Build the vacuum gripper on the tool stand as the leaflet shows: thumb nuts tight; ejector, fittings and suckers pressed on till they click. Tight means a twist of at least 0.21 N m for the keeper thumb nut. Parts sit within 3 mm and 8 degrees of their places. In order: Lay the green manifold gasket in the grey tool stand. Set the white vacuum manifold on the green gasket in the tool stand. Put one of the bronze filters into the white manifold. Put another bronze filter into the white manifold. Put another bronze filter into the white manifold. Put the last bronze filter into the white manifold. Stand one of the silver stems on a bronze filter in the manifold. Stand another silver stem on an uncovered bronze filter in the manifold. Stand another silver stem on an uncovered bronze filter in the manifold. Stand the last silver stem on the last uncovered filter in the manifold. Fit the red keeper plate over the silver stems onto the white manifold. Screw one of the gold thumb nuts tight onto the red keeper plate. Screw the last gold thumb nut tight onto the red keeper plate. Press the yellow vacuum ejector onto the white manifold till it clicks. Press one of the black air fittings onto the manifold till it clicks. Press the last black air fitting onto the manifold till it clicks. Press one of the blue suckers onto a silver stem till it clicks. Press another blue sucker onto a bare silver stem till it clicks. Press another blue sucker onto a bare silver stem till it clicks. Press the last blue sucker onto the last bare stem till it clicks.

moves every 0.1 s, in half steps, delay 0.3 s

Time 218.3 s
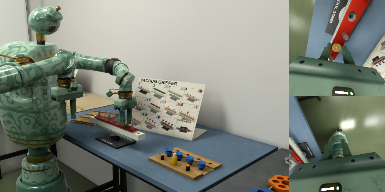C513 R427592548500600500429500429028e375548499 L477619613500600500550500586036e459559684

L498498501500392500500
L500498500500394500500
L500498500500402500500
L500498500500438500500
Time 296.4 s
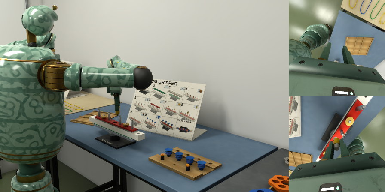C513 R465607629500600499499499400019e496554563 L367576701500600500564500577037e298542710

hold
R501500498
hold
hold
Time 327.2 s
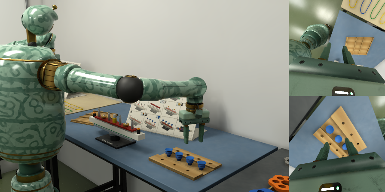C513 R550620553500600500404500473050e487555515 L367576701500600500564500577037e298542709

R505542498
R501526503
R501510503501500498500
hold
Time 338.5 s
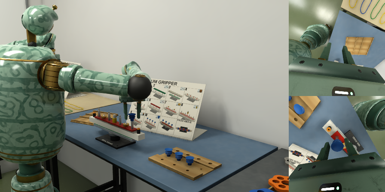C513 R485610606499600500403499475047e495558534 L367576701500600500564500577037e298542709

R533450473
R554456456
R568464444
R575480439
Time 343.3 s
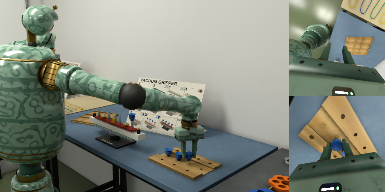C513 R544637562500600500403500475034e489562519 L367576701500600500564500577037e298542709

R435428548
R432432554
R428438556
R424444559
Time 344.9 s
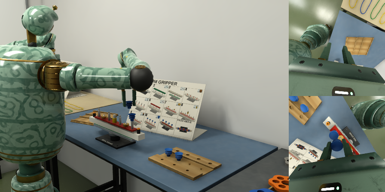C513 R479596611501600499403501475033e496550539 L367576701500600500564500577037e298542710

R493524505
R497510501
hold
R500500500
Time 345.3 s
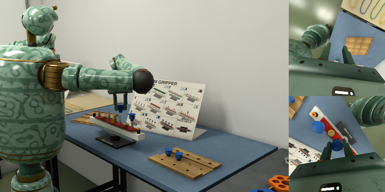C513 R470603617500600499403500475033e497555550 L367576701500600500564500577037e298543710

hold
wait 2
R497504514
R494510527502500501500
R495514525501500503500
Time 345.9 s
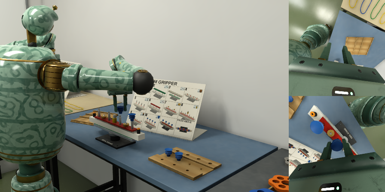C513 R470604618500600500403500475033e497556550 L367576701500600500564500577037e298543709

R495516518
R498516508
R499512502
R500506500
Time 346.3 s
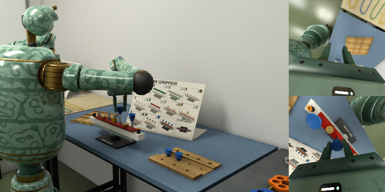C513 R469606622499600500403499475033e497557554 L367576701500600500564500577037e298543709

R500502500
hold
hold
R498504499
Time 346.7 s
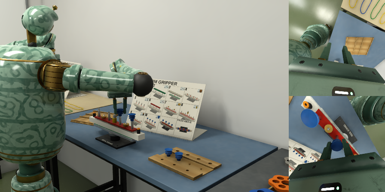C513 R469609623499600500403499475033e497559556 L367576701500600500564500577037e298543709

R498510499
R500512500
R501518498
R501522498
R500524500
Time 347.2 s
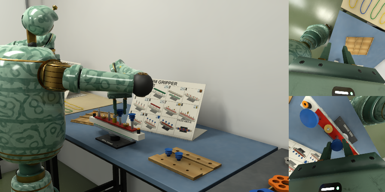C513 R469609623499600500403499475033e497559556 L367576701500600500564500577037e298542709

hold
R501524498
hold
hold
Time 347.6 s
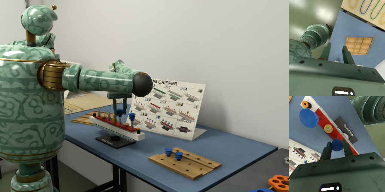C513 R469610623500600500403500475034e497559556 L367576700500600500564500577037e298542709

R501516498
R501508498
R501500498
R501494498
hold
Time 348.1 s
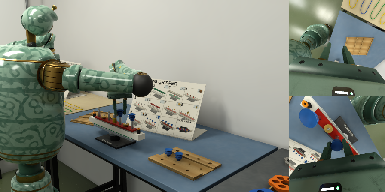C513 R469610623500600501403500475034e497559555 L367576701500600500564500577037e298543709

R500492500
hold
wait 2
R501496498
R501498498499500502514
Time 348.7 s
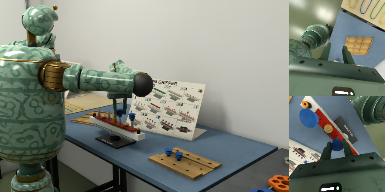C513 R469610623500600500403500475034e497559556 L367576701500600500564500577037e298543710

R501500498
hold
R498500499500500500500
hold
hold
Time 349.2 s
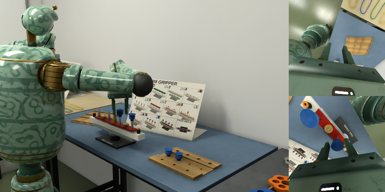C513 R469609623499600500403499475048e497559555 L367576701500600500564500577037e298542709

hold
R501478498
R505456496500500500503
R520448481
R539450467
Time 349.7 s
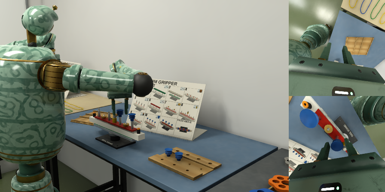C513 R469609623499600500403499475048e497559556 L367576701500600500564500577037e298543709

R557454449
R573464438
R581480432
R581496432
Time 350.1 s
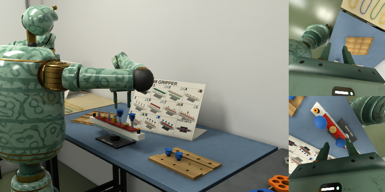C513 R474599619499600500403499475051e497553550 L367576701500600500564500577037e298543710

R581512432
R581524432
R581528432
R581530432
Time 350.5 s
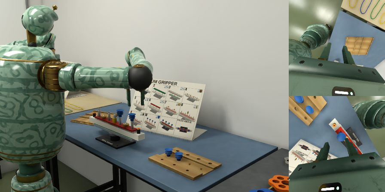C513 R491594605499600500403499474051e495549533 L367576701500600500564500577037e298543709

R579536436499500497500
R575544439
R571552441
R568562444
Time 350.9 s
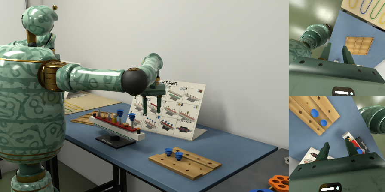C513 R509600590499600500403499474051e490550520 L367576701500600500564500577037e298543709

R564570446
R558574452
R544574465
R528570479
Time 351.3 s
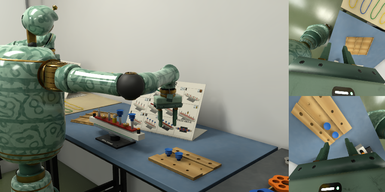C513 R525612577499600500403499474051e488553515 L367576701500600500564500577037e298543709

R514558492
R503544499
R499526502
R499512502
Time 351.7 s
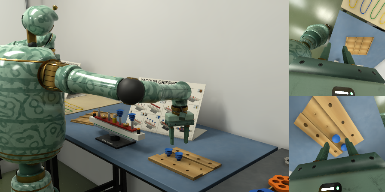C513 R535628569499600500403499474051e488557516 L367576701500600500564500577037e298543709

hold
R500500500
hold
hold
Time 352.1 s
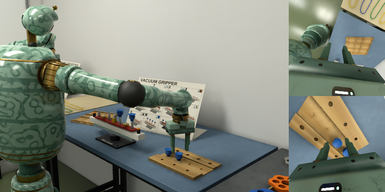C513 R536635569500600500403500474051e488560517 L367576701500600500564500577037e298543709

hold
R497508510
R495518518
R497526514
R498530508
R498526504500500500500
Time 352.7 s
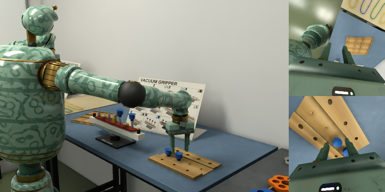C513 R535636570500600500403500474051e489560518 L367576701500600500564500577037e298543709

R500520500
R500512500
R500506500
hold
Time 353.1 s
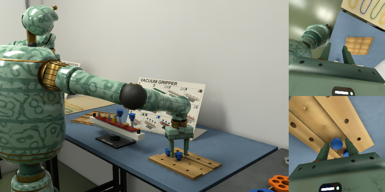C513 R535642572500600500403499475051e489563520 L367576701500600500564500577037e298543709

hold
R498498499500500500460
R498498499500500500460
R500500500500500500460
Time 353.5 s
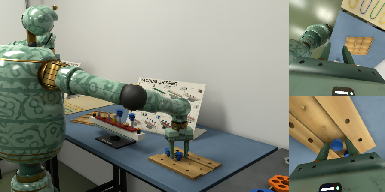C513 R535644572500600500403500474051e489563521 L367576701500600500564500577037e298543709

R500500500500500500490
R500500500500500500490
R500500500500500500490
hold
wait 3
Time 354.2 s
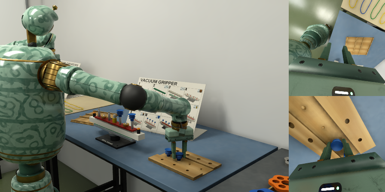C513 R535643572500600500403500474034e489563521 L367576701500600500564500577037e298543709

R498478504
R494454511
R484440530
R473434549
R470430563
R465430572
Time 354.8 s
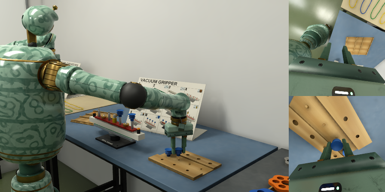C513 R534637574500600500403500475034e489562520 L367576701500600500564500577037e298543710

R458432573
R452436571
R445440570
R439446569
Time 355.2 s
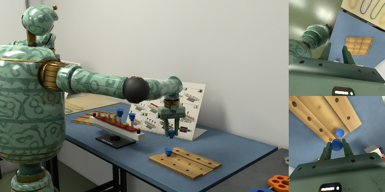C513 R527622588500600500403500474034e492558524 L367576701500600500564500577037e298542709

R431452567
R424456563
R421458561
R421460561
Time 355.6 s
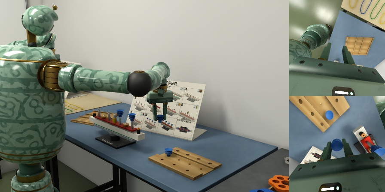C513 R514609604500600500403500475034e495554532 L367576701500600500564500577037e298542710

R421462561
R419466560500500500500
R413474555
R405482548
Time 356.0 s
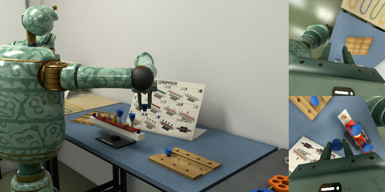C513 R499601616500600500403500475034e497551543 L367576701500600500564500577037e298542710

R401496539
R400508532
R402518524
R412526518
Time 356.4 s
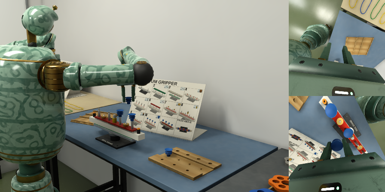C513 R477595629501600499403500475034e497549558 L367576701500600500564500577037e298542710

R444534510
R475536504
R493524501
R498510499
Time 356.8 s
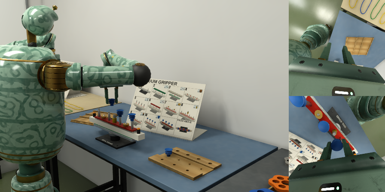C513 R457599634500600499403500475034e495552572 L367576701500600500564500577037e298542710

hold
R500500500
hold
hold
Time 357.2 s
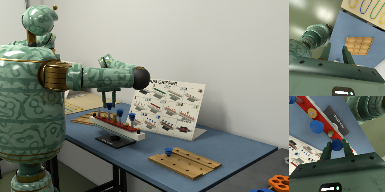C513 R455604635500600500403500475034e494556574 L367576701500600500564500577037e298543710

hold
R498504512
R495510525
R494514524
R495514518
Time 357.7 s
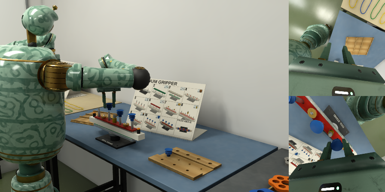C513 R455604635500600500403500475034e494556574 L367576701500600500564500577037e298543709

R498514508
R499512502
R500506500
R500502500500500500500
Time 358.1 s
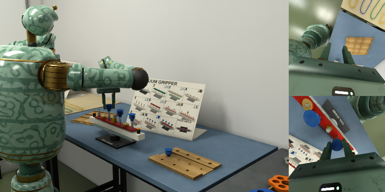C513 R454607640500600499403500475034e492558578 L367576701500600500564500577037e298543710

hold
R501500498
hold
hold
R500504500
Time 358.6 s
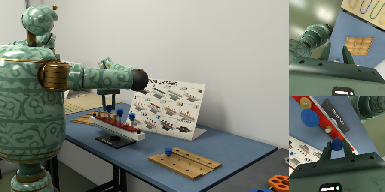C513 R454609640500600499403499475034e492559578 L367576701500600500564500577037e298543709

R500508500
R500512500
R501518498
R501522498
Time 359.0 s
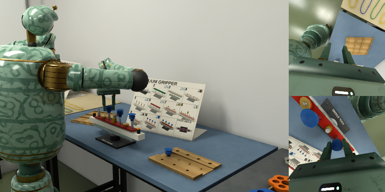C513 R454609640500600499403500475034e492559578 L367576701500600500564500577037e298543710

R501524498
hold
hold
hold
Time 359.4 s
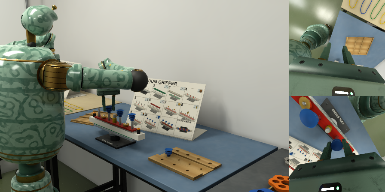C513 R454609640500600500403500475034e492559578 L367576700500600500564500577037e298542709

R501516498
R501508498
R501502498e498508499
R501496498
R501494498
R501492498
hold
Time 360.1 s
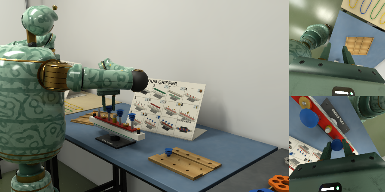C513 R454609640499600500403499475034e492560578 L367576701500600500564500577037e298542709

hold
R500496500
R500500500500500500514
hold
R501500498
hold
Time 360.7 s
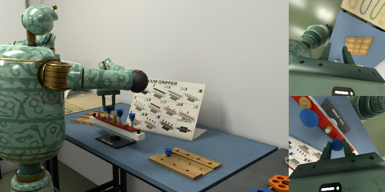C513 R454609640500600500403499475034e492560578 L367576701500600500564500577037e298542709

hold
hold
R501478498
R505456496500500500503
R519450483500498500500
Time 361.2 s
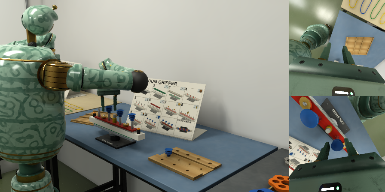C513 R454609640499600500403499475048e492560578 L367576701500600500564500577037e298542709

R536452467500496500500
R557458451499494502500
R569466440498492499500
R574478436498492499500
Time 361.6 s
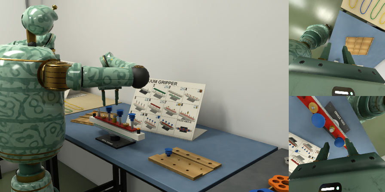C513 R457601637500600500404499473051e493555576 L367576701500600500564500577037e298542709

R577490435500492500500
R578504433500492500500
R578514433498494499500
R577520435498494499500
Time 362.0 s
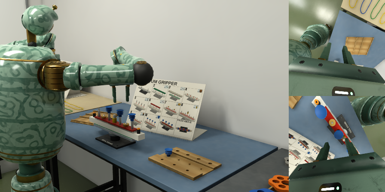C513 R473594624499600500405499468051e497549559 L367576701500600500564500577037e298542709

R577524435500492500500
R577526435500492500500
R576528437499494497500
R575536439499494497500
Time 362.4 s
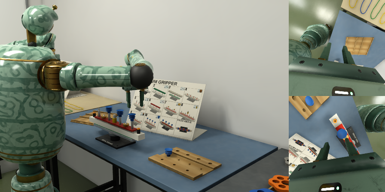C513 R490598610499600500407499463051e496548540 L367576701500600500564500577037e298542709

R571544441498492499500
R568550444500492500500
R564558446501492498500
R560564449499494497500
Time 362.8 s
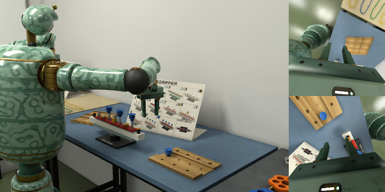C513 R507605596500600500409500458051e493550526 L367576701500600500564500577037e298542709

R556566453499494497500
R542568466501494498500
R528566479
R512554491
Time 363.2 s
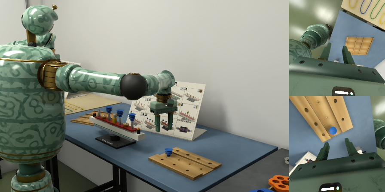C513 R520617586500600500412500453051e490554520 L367576701500600500564500577037e298542709

R503540499
R499524502
R499510502
hold
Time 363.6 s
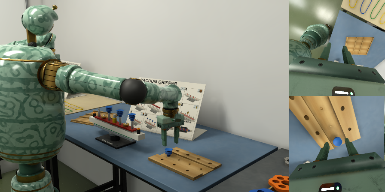C513 R527631580500600500413500450051e490558519 L367576701500600500564500577037e298542709

hold
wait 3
R493508508499500502500
R490518515
R490526515
